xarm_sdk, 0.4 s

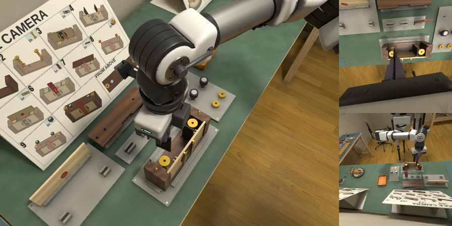R 585 281 169, 0 0 -100, 48 -88 0, 3. Camera 381 416 636, 43 -31 -85, -58 -81 1
arm.set_servo_cartesian([585.5, 280.9, 169.3, 179.8, 0.0, 28.9])
arm.set_gripper_position(22)

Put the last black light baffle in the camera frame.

arm.set_servo_cartesian([573.7, 274.6, 165.3, 180.1, 0.1, 20.8])
arm.set_gripper_position(0)
